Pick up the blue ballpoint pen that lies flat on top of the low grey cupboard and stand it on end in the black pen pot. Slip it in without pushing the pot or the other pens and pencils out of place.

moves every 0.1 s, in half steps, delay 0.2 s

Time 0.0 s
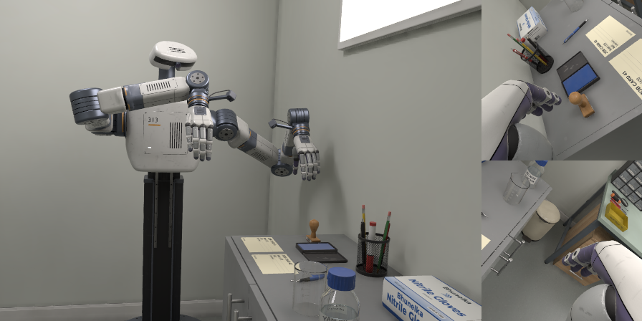C506 R475530559500600500518500402096t515488623i521606624m504606625r487607622l472604602e390500570 L555552628500600500482500598096t515512623i521394624m504394625r487393622l472396602e547553717

hold
B500500496
B500500486
B500500473
B500500458
B500500446
B500500436
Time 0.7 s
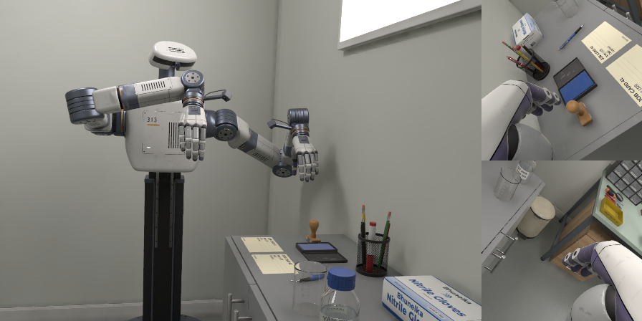C506 R467530557500600500512500401096t515488623i521606624m504606625r487607622l472604602e383500573 L551552620500600500488500599096t515512623i521394624m504394625r487393622l472396602e549553709

B500500429
B500500424
B500500421
B500500421
B500500424
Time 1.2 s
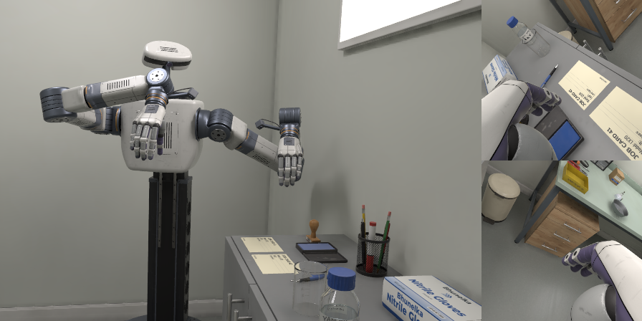C506 R434530550500600500486500401096t515488623i521606624m504606625r487607622l472604602e357500587 L531552590500600500514500599096t515512623i521394624m504394625r487393622l472396602e553553677

B500500431
B500500439
B500500449
B500500462
B500500476
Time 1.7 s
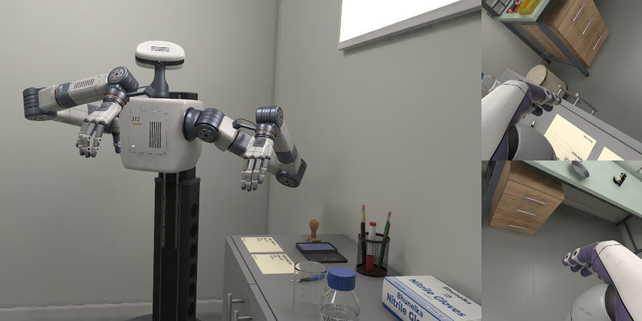C506 R403530552500600500463500407096t515488623i521606624m504606625r487607622l472604602e337500607 L507552568500600500537500593096t515512623i521394624m504394625r487393622l472396602e548553647

hold
hold
hold
Lm500501500 B500500499
Li498500500m500515500r500508501l500501501
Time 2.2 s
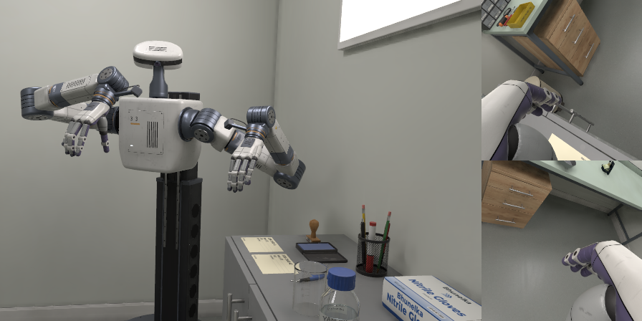C506 R398530553500600500459500409096t515488623i521606624m504606625r487607622l472604602e334500611 L502552565500600500541500591096t515512623i521394624m504394625r487393622l472396602e547553642

Li496500500m500547485r500538496l502520507
Li495500500m501555465r502563471l505552498
Lm502543453r502555450l507563471
Li498500500m502519463r503528451l505543452
Ll502514460
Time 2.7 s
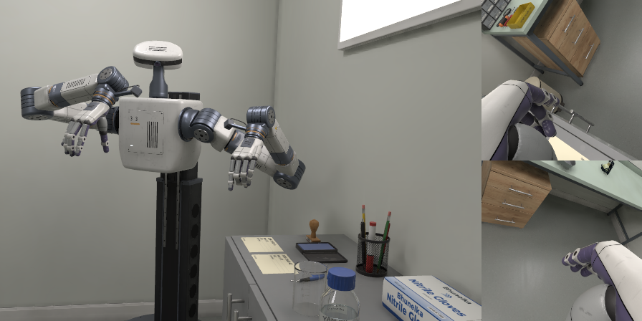C506 R398530554500600500459500409096t515488623i521606624m504606625r487607622l472604602e334500611 L502552565500600500541500591074t515512623i516395624m505451593r489455595l477447601e546553642

Ll500500482
Lr500499497
L510500491500498500500t500489501i499511501r500500498l501500498
L528502475501492503500
L552506454500484504500t500487501i500513501
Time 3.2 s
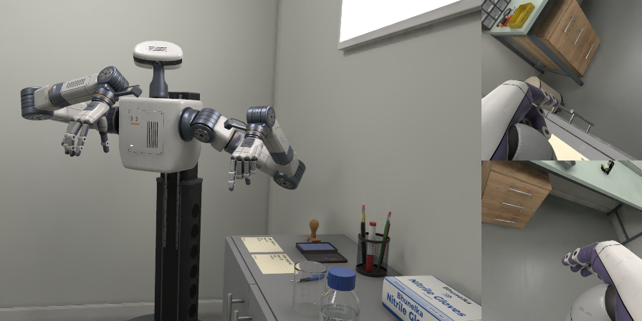C506 R397530554500600500459500409096t515488623i521606624m504606625r487607622l472604602e334500611 L502552564500600500541500591068t515510624i515397625m506457574r490460567l479462561e546553642

L570510436500478504500t500490497i500513490
L580516427500474506500t500488490i500513486
L583522426500472506500t501487483i501511483
L585526427500470506500t501491485i502509490e504490484
L585530427498472506500t501489491i502509496e505488483
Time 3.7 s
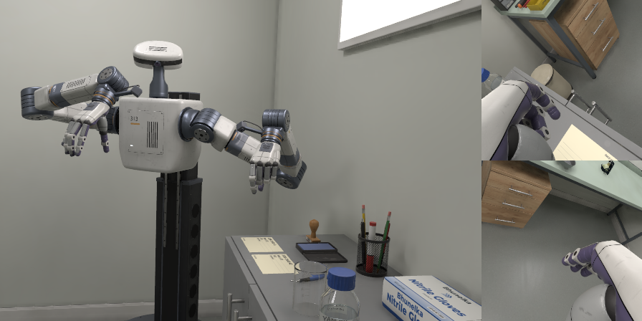C506 R398530553500600500459500409096t515488623i521606624m504606625r487607622l472604602e334500611 L518554550495600500524501597035t516489616i515420612m506457574r490460566l479461560e547552638

L585534427498470506500t499497499i500502499e504488480
L584538429498470506500t500488497i501510497m500500498r500499498l500499498e501492477
L581540430498470506500t500497499i500502500m500499500r500499500l500499500e502492475
L581544432497470507500r500500501e501492472
L579550435495468507500t501501500m500500501l500500501e499494471
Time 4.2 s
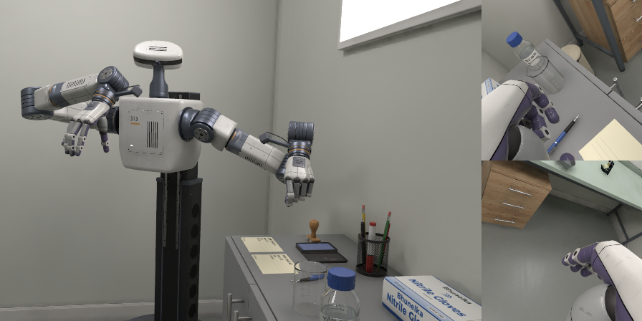C506 R398530554500600500459500409096t515488623i521606624m504606625r487607622l472604602e334500611 L538563533490599498500502600016t516476606i517432606m506457573r490459565l479461559e548549633

L578554437495468507500t500498499i501505499m500500499r500500499e499492471
L573560444496470505500t501489497i502513495m500500497r500500497l500500498
L564564451496470505500t500500501i500499500m500500501r499500500l500501500
L548564462495476502500t500503501m500500501r500500501
L529560477496486500500m500500502l500500501
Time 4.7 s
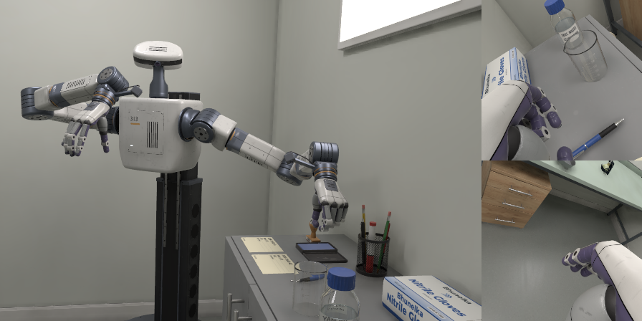C506 R398530554500600500459500409096t515488623i521606624m504606625r487607622l472604602e334500611 L556576519485599493475503597009t517471605i518438605m506456572r490460564l479461558e548547625

L514544488
L503524497
hold
hold
L500498500
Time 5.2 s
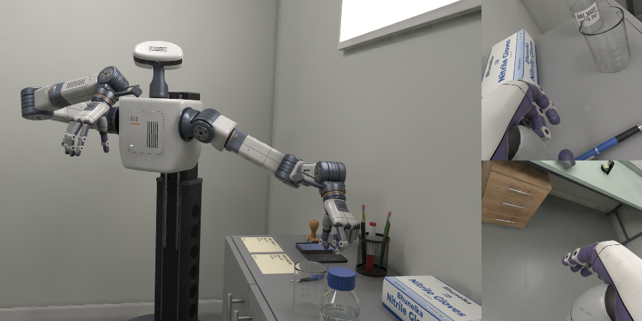C506 R398530554500600500459500409096t515488623i521606624m504606625r487607622l472604602e334500611 L560585515485598490469505595019t517476606i517430607m506456574r490460566l478461559e546549624

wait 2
L510522506499498502500t500495500i500504500
L517546511
L517568511i500504500
L508570506t500501500i500500501
L503562503t500500499i500502499m500500499r500500499
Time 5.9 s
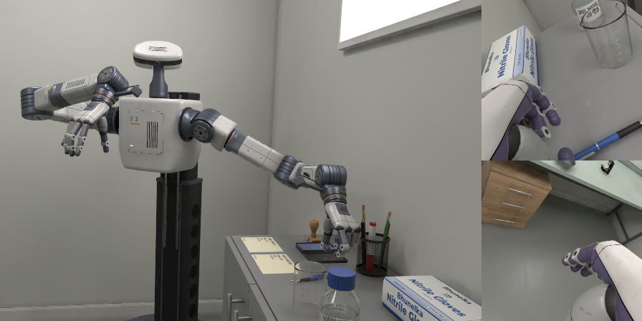C506 R397530554500600500459500409096t515488623i521606624m504606625r487607622l472604602e334500611 L562590517485598490468505595013t517473606i517433607m506456574r490460566l478461559e545552625

L501548503t500499500i500501500m500500501r499500500
L500534500t500499500i500503499m500500499
L500526500t500499501i500501501m500500501r500500501
L500516500t500499500i500502500m500500499r501500500
Li500500501m500500501
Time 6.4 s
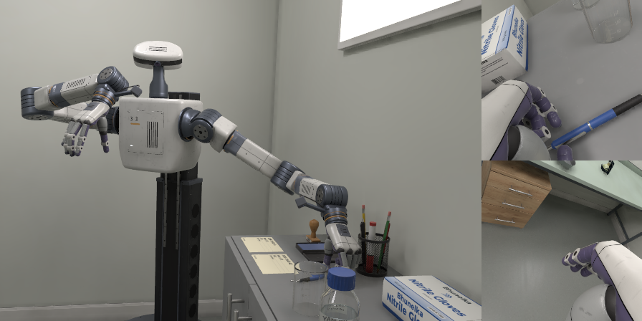C506 R397530554500600500459500409096t515488623i521606624m504606625r487607622l472604602e334500611 L563602517485598489468505595011t517472606i518435607m506456574r490460566l478461559e543556625

hold
Lt501500501i500499500r499500500
hold
Lt500496501i500506499
Li500505500
Lt500496501i501505500
Li501505500
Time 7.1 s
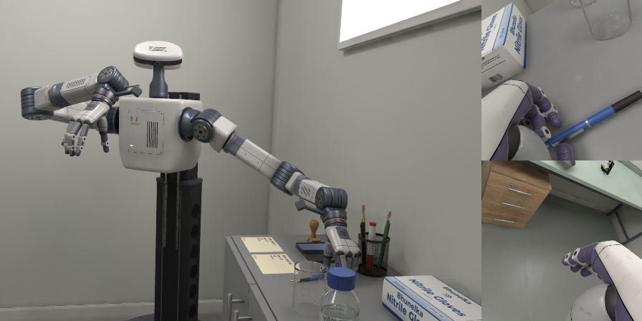C506 R397530554500600500459500409096t515488623i521606624m504606625r487607622l472604602e334500611 L563603517485598489468505595008t518469606i518438608m506457575r490460566l478461559e543556625

Lt500498501i501505500
Lt500502501i500505500
Lt500501500i500501499m500500499
L500504500t500498498i500503497m500500497r500500498l501500498
Lt501494497i501505496r500500497
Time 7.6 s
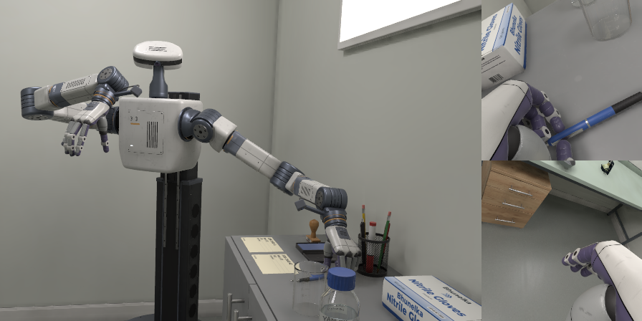C506 R397530554500600500459500409096t515488623i521606624m504606625r487607622l472604602e334500611 L563603517485598489468506595002t518467606i518443609m506457575r490460566l478461559e543556625

Lm500500497l501500497
Lt500494499i501506498m500500497r500500497
L500500500t500496500m500500497r500500497l501500498
Lt500499501i501504499m500500497l501500498
L502500501t500498500i501504498m500500497r500500497l500500498
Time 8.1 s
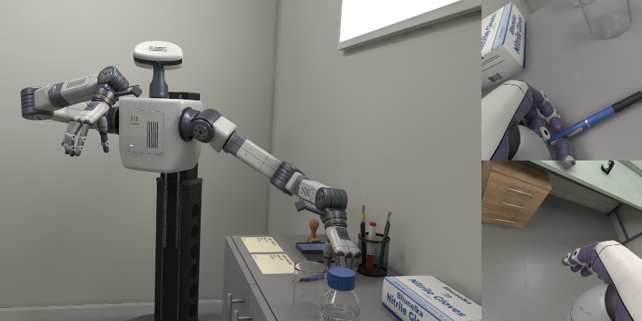C506 R397530554500600500459500409096t515488623i521606624m504606625r487607622l472604602e334500611 L563603517485598489468505595000t518465605i519443608m506456570r490460562l479461556e543556625

L502496501t500499500i500502499m500500497l500500498
L500488500r500499499l500499499e506488500
L500476500t500499500m500499500r500498500
L500464500t500499499m500500501
L500454500m500500502r500499501l500500501
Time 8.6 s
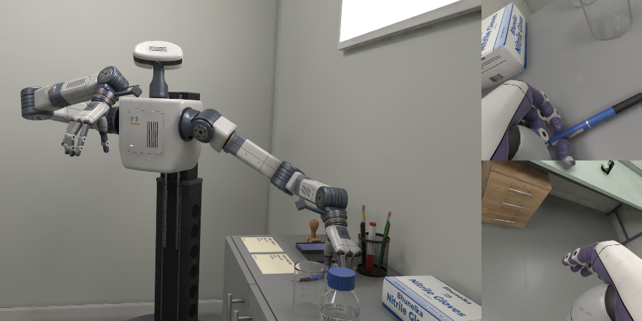C506 R398530553500600500459500409096t515488623i521606624m504606625r487607622l472604602e334500611 L563602517485598490468505595001t518466606i518443608m507456566r490460559l479460554e544554626

L501448498
L500446500t500500499m500500502r500500502l500501502
L500446500m500500502
L500448500
L500454500t500500501i501502499m500500502r500500501l501500501
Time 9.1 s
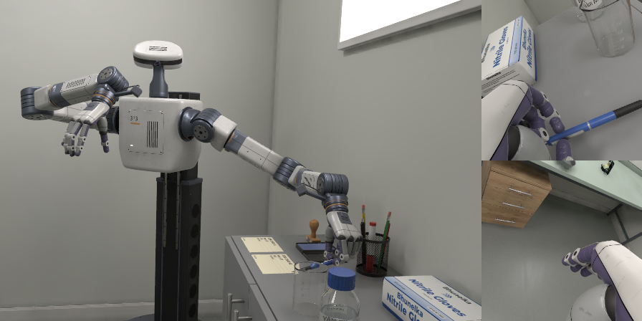C506 R397530553500600500459500409096t515488623i521606624m504606625r487607622l472604602e334500611 L563591517485598489468505595002t518466606i518443608m507456568r490459561l478460555e546551626

L500464500
L500474500
Li500501499r500501501
Lt500498499i500502499
L500500500t500499499l500500501
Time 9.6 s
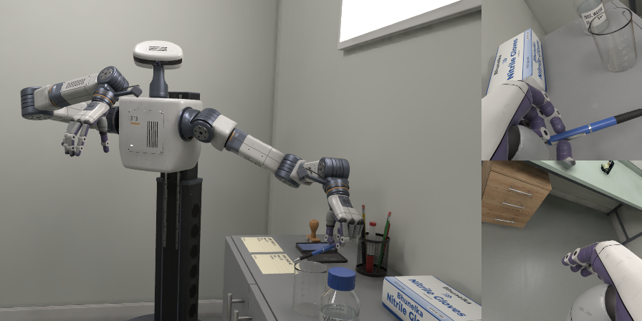C506 R397530554500600500459500409096t515488623i521606624m504606625r487607622l472604602e334500611 L563581517485598489468505595002t518467607i519444608m507456570r490459562l479460556e547548625

Lm500500501
Lt500495500i500504500m500500504r500500503l500501503
Li500504501
hold
Lt500497500
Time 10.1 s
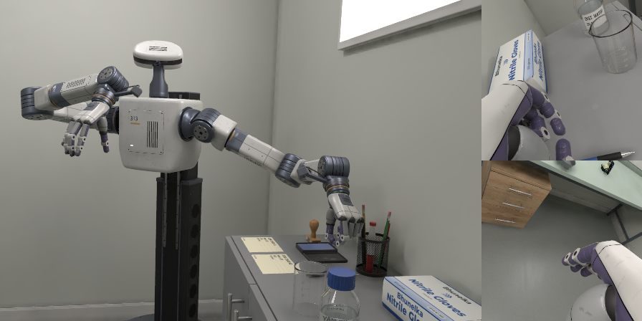C506 R397530554500600500459500409096t515488623i521606624m504606625r487607622l472604602e334500611 L563581517485598489468505595000t518463606i519447607m507457573r490460565l479461559e547548625

L500504500t500504500i499493499
L496528500498506504500t500511501i499486499
L491560501496512509500
L488580502495514513500i499492500
L488584504495512511500t500502499
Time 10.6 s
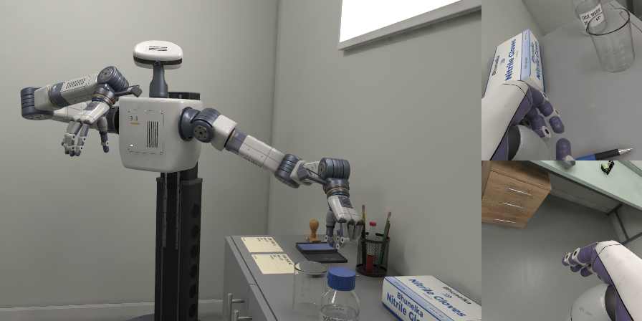C506 R397530554500600500459500409096t515488623i521606624m504606625r487607622l472604602e334500611 L562586517482598489472505596008t518469607i518437607m507456574r490460566l479461560e546551625

L490570504e488524502
L492556503
L497538501499500502500
L498528499
L500516500
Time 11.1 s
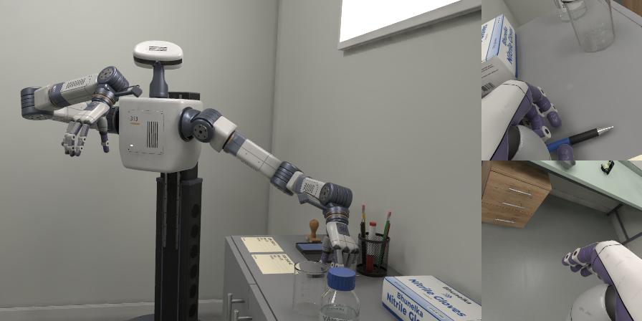C506 R397530554500600500459500409096t515488623i521606624m504606625r487607622l472604602e334500611 L560602518476596488477506597011t518471606i517434607m507456574r490460566l479461560e543556626

L500508500
hold
hold
L500504500t499497501i500504500
Lt499496501
L500502500t500496501i501505500
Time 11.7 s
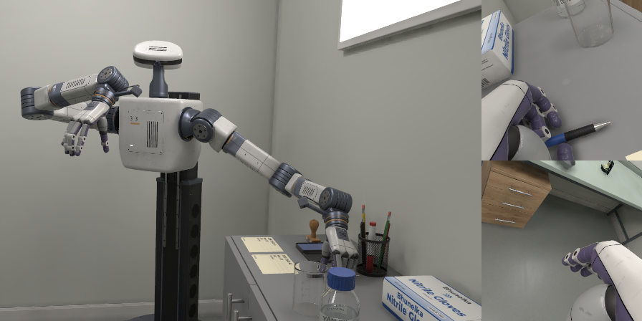C506 R397530554500600500459500409096t515488623i521606624m504606625r487607622l472604602e334500611 L560603518476596488477506597011t518471605i517434607m507456574r490460566l479461560e542557625

L500502500i501505500
L492500499
L478498495t500498500i500505500
L463496491t500503500i500505500
L451496488i500505500
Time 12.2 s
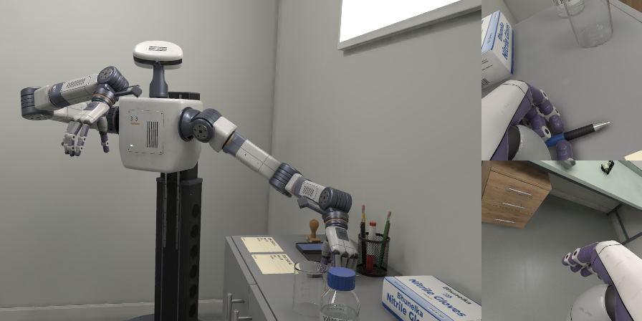C506 R398530554500600500459500409096t515488623i521606624m504606625r487607622l472604602e334500611 L559603518476596488477506597003t518466606i519441608m507456574r490460566l479461560e542557626

L444498488i501505500
L443500487t500499500i500500499
L448500489t500496499i500502498m500500498r500500499l500499499
L456502490t500496501i500502500m499500500r499500500l500499500
L468502493t500496501
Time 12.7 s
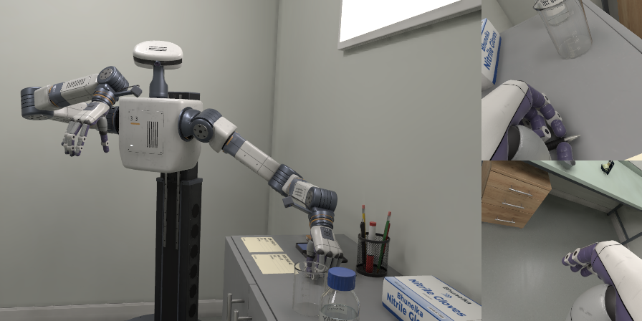C506 R397530554500600500459500409096t515488623i521606624m504606625r487607622l472604602e334500611 L546602515476596488477506597002t518468606i519447607m507456574r490460566l479461560e541559626

L480502496t500496501r500500501
L490502498t500495500
Lt500495500
Lt500495500
Lt500500499
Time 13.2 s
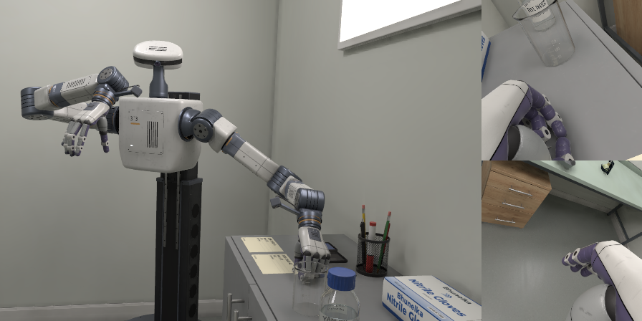C506 R397530554500600500459500409096t515488623i521606624m504606625r487607622l472604602e334500611 L541603514476596488477506597000t518462607i519448608m506457574r490460566l478460560e541560625

Lt500498498i501504498m500500499r500500499l500500499
Lt500496497i501506497m500500497r500500497l500500498
Lt501494497i501506496r500500498l501500498
Lt500498498i500501498m500500499
Lt500506500i499491500m500500502r500500501l501500501
Lt500511501i498485501r500500502l500500502
Lt500512502i498486501m500500502
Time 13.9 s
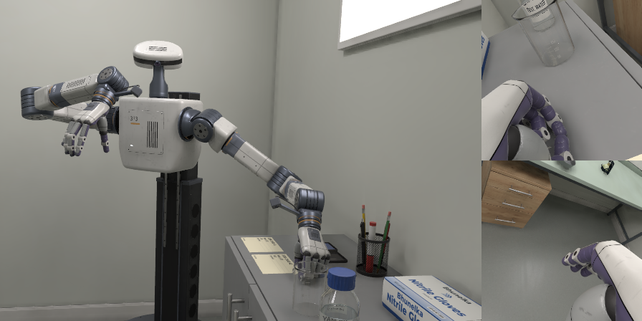C506 R397530554500600500459500409096t515488623i521606624m504606625r487607622l472604602e334500611 L541603514476596488477506597000t517460606i519449607m506457571r490460564l479460558e541560625

hold
Lt500505501
Lt500504500
L502502501l500501500
L508500506
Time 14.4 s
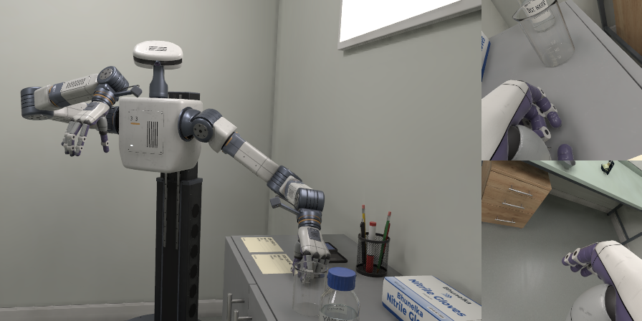C506 R397530554500600500459500409096t515488623i521606624m504606625r487607622l472604602e334500611 L541603514476596488477506597011t518471606i517434608m506457574r490460566l479460560e541559625

L517498511499498502500
L531498513498500504500
L544498514498502506500
L556500512499504508500t500498500
L559500509498504510500
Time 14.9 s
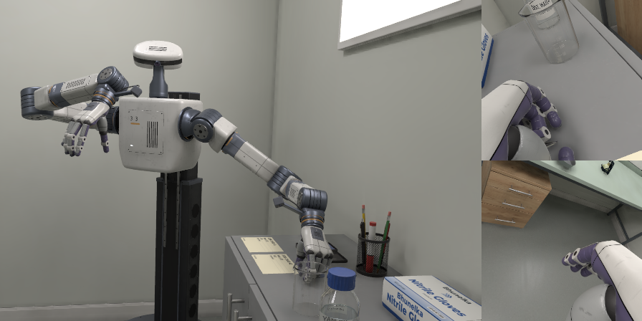C506 R397530554500600500459500409096t515488623i521606624m504606625r487607622l472604602e334500611 L545603516474596488476506597014t518474606i517434608m506457574r490460566l478461560e541559627

L552502504
L540504504498502506500
L527506503
L516508502
hold
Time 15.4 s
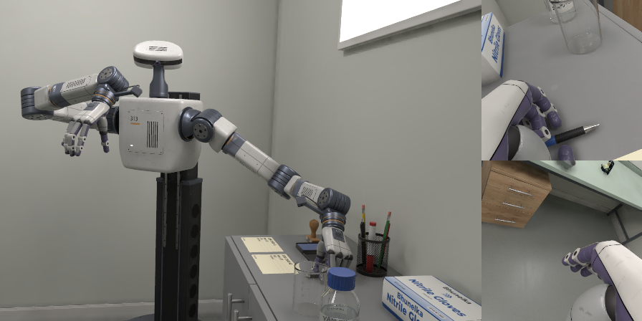C506 R397530554500600500459500409096t515488623i521606624m504606625r487607622l472604602e334500611 L556603517468594487478506597012t518472606i517434608m506457574r490460566l478461560e541559625

Lt498500501
hold
Lt497501501
hold
Lt498496500i500505500
Lt499496500i501505500
Li501505500
Li501505500
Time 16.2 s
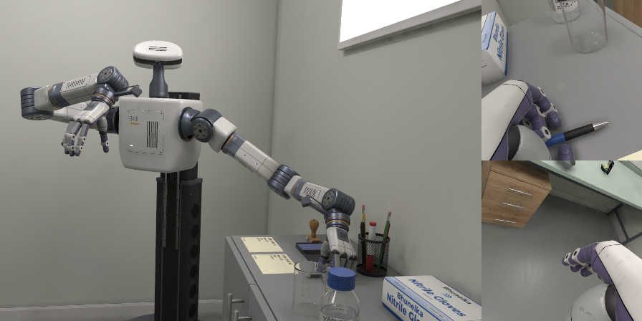C506 R397530554500600500459500409096t515488623i521606624m504606625r487607622l472604602e334500611 L557603518468594487478507597009t518470606i518436608m506457574r490460566l478461560e541559624

Lt499498501i500505500
Lt499502501i500505500
Lt499504501i500505500
Li501505500
Li501505500
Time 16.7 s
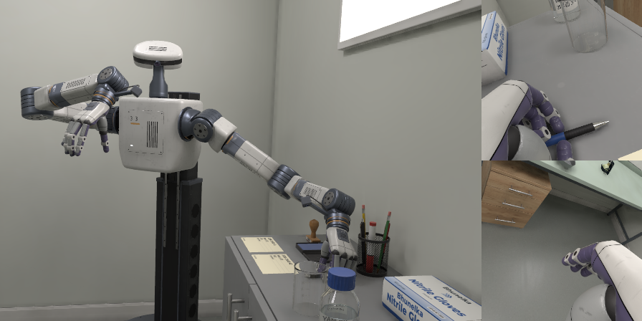C506 R397530554500600500459500409096t515488623i521606624m504606625r487607622l472604602e334500611 L558603518468594487478507597003t518467606i518443608m506457574r490460566l478461560e541559624

Lt500499500i501502498
Lt500495499i500503497m500500498r500500498l501499498
Lt500493498i501505496m500500497r500500497
Lm500500497l501500497
L500502500t500494498i501507497m500500497r500500497l501500497
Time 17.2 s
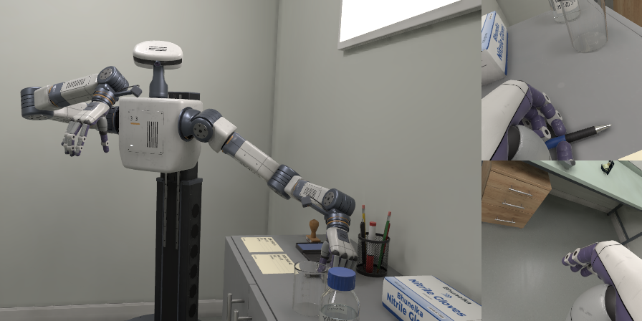C506 R397530554500600500459500409096t515488623i521606624m504606625r487607622l472604602e334500611 L558603518468594487478507597000t518467605i519447607m506457573r490460565l479461559e541559624

Lm500500497r500500497
Lm500500497r500500497l500500498
Lm500500497r500500497l500500498
hold
Lm500500497r500499497l500499498
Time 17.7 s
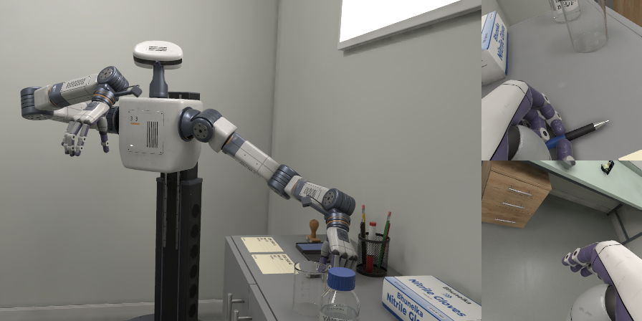C506 R397530554500600500459500409096t515488623i521606624m504606625r487607622l472604602e334500611 L558603518468594487478507597000t518466606i519447608m506457568r490460561l479461555e541559625

L498502499
L490500498
L480498496502498501500m500499498r499499498l500499499
L466496492500496500500t499496497i501505497l500499499
L454496490500494500500t499498498i500503498r499498499e502500510
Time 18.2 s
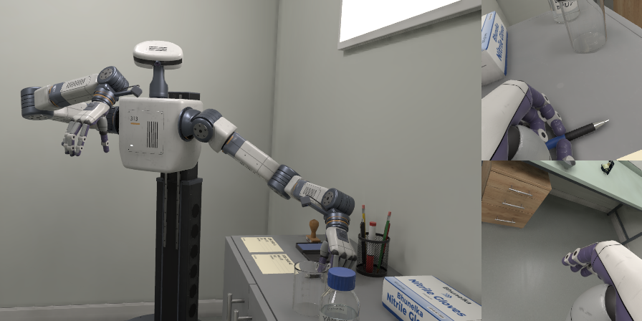C506 R398530554500600500459500409096t515488623i521606624m504606625r487607622l472604602e334500611 L556603517468594487478506597000t518466606i519447608m506456564r490459557l479459552e541559625

L444496488500494500500m500500501r500499501
L443498487500494500500i501503498m500500502l500500501
L448500489
L458502491500496500500
L473502493
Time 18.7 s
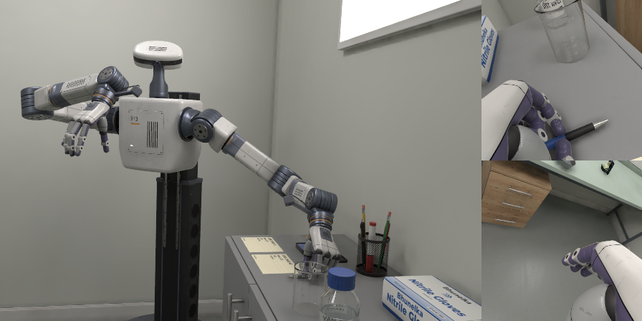C506 R397530554500600500459500409096t515488623i521606624m504606625r487607622l472604602e334500611 L544602515469594486474506596000t518465606i519445609m506456565r490458557l478459552e541560626

L483504495499498502500
hold
hold
hold
hold
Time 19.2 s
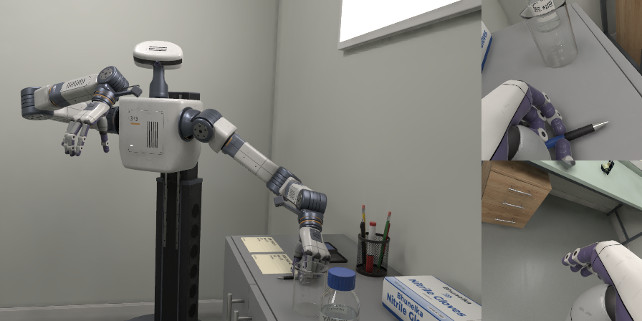C506 R397530554500600500459500409096t515488623i521606624m504606625r487607622l472604602e334500611 L540603514468594485472506596000t518465606i519445608m506456565r490458558l478459552e540561626

hold
Lt500499499i500502499
Lt500501500i500501500
Lt500502500i500498500
Lt500505501i500495500
Lt500510501i499487499m500500502r500500502l500500501
Lt500507501m500501505r500500503l501502503
Li499494500m500500506r500500504l500501503
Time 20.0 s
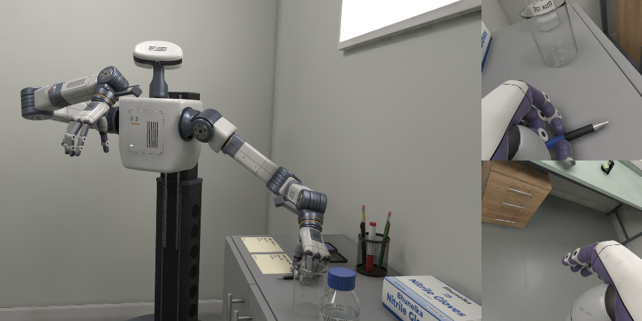C506 R397530554500600500459500409096t515488623i521606624m504606625r487607622l472604602e334500611 L540603514468594485472506596005t518468606i519442608m506456565r490458558l478459552e540561626

Li499499500m500500506r500502506l501503503
L504500502t499501500m500500504r500502504l501501503
L510498502501504498500r500502503l501501503
L522498505r500500502
L536498508500504500500m500500501
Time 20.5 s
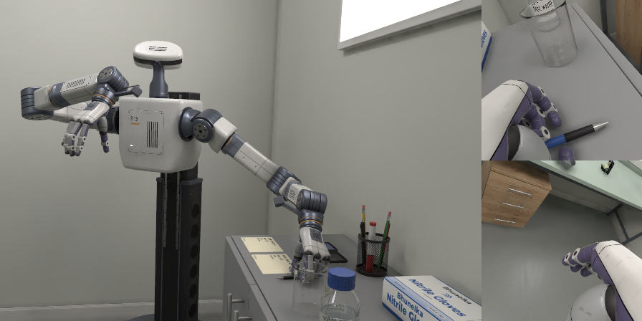C506 R397530554500600500459500409096t515488623i521606624m504606625r487607622l472604602e334500611 L540603514468594485472506596014t517474606i517434608m506456573r490460564l479462557e540560626

L546498510t500498500l500500501
L549500512500504500500
L546500510
L537504509500502500500
L526504504
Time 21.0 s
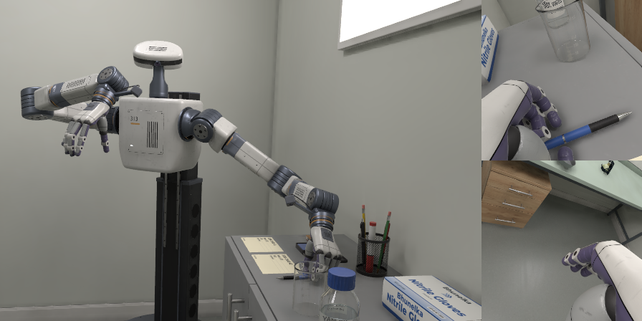C506 R398530554500600500459500409096t515488623i521606624m504606625r487607622l472604602e334500611 L549602516468594486476506597013t517473606i517434608m506456574r490460566l479461559e541559626

L516508502
L508508501
hold
hold
Lt499497501i500505500
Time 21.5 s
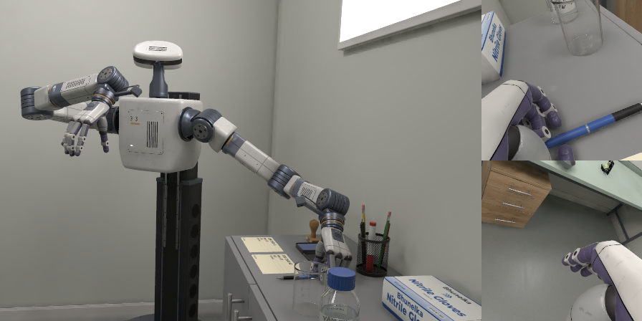C506 R397530554500600500459500409096t515488623i521606624m504606625r487607622l472604602e334500611 L554603517468594486476506597012t518472606i517434608m506456574r490459566l479461559e541559626

hold
Lt499496501
Li501505500
Lt499497500i501505500
Li501505500
Lt499497500i500505500
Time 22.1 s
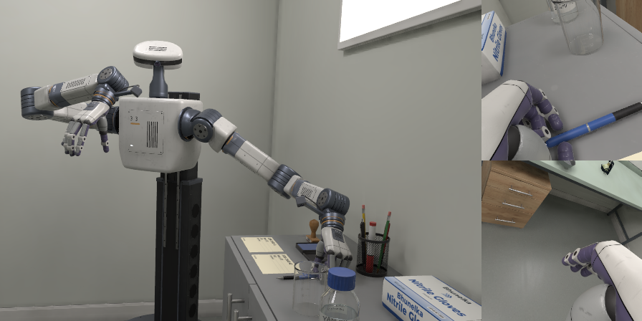C506 R397530554500600500459500409096t515488623i521606624m504606625r487607622l472604602e334500611 L554603517468594486476506597005t518468606i518440608m506456574r490459566l479461559e541559626

Li500505500
Lt499501500i500501499
L500504500t500499499i501503498m500500499r500500499l500499500
L500502500t500496498i501505497m500500497r500500497l501499498
Lt500494498i501506496
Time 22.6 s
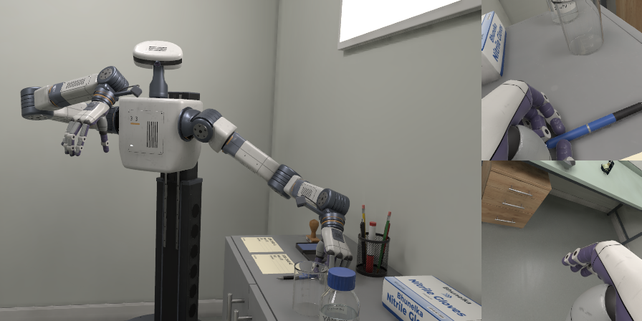C506 R397530554500600500459500409096t515488623i521606624m504606625r487607622l472604602e334500611 L554603517468594486476506597002t518466606i519444608m506456574r490459566l479461559e541559626

Lt500496499i501505497m500500497r500500497l501500497
Lt500497500i501505498m500500497r500500497
Lt500498500i501504498m500500497l500500498
Lm500500497r500500497l500500498
L500498500t499499500m500500497r500499498l500499498
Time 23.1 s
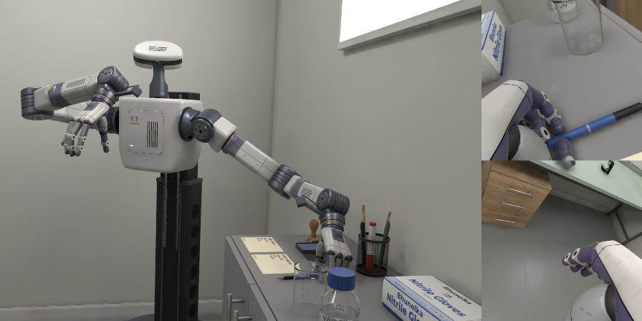C506 R397530554500600500459500409096t515488623i521606624m504606625r487607622l472604602e334500611 L554603517468594486476506597000t518466606i519444608m506456570r490460562l479461556e541559626

L500492500i500503498m500500499
L500482500l500499500
L500470500t500499499m500500501
L500458500
L500452500m500500501r500500501
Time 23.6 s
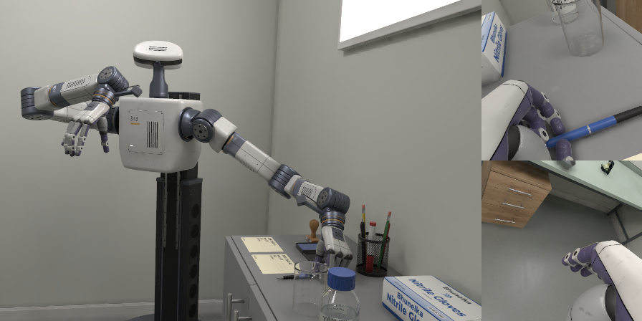C506 R398530553500600500459500409096t515488623i521606624m504606625r487607622l472604602e334500611 L554601517468594486476506597001t518466606i518444609m507456567r490459560l479460554e542558626

L500446500m500500501l500501501
L500448500m500500502r500500502e514476502
L500452500t500500501l500501502
L500458500m500500502
L500470500i501503498r500500501
